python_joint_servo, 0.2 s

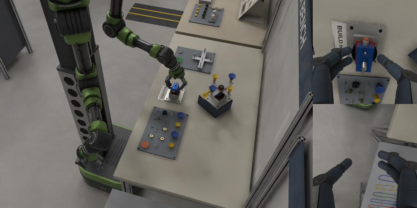R joints 53 -12 108 -40 -106 -81, 196 -489 125, 0 0 -100, 94 33 0, 52, tips 0 -35 146, 12 34 146, -12 34 147. L joints -12 -21 108 -14 -49 -158, 388 177 81, 0 1 -100, 100 7 0, 50, tips 0 34 145, 12 -34 146, -12 -33 146. Torso joints 841. Base. Camera 709 -1020 1374, -22 61 -76, 94 35 1
right.servo_j([0.930, -0.206, 1.886, -0.694, -1.849, -1.411])
right.gripper.move(0.052)
right.move_thumb(0.000, -0.035, 0.146)
right.move_index(0.012, 0.034, 0.146)
right.move_middle(-0.012, 0.034, 0.147)
left.servo_j([-0.208, -0.363, 1.882, -0.248, -0.854, -2.762])
left.gripper.move(0.050)
left.move_thumb(0.000, 0.034, 0.145)
left.move_index(0.012, -0.034, 0.146)
left.move_middle(-0.012, -0.033, 0.146)
torso.move(0.841)
base.move(0.000, 0.000, 0.000)

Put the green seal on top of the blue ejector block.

right.servo_j([0.878, -0.233, 1.924, -0.699, -1.847, -1.432])
right.move_index(0.012, 0.034, 0.147)
left.servo_j([-0.204, -0.370, 1.939, -0.241, -0.904, -2.773])
left.gripper.move(0.067)
left.move_thumb(0.000, 0.044, 0.145)
left.move_index(0.012, -0.043, 0.147)
left.move_middle(-0.012, -0.043, 0.146)
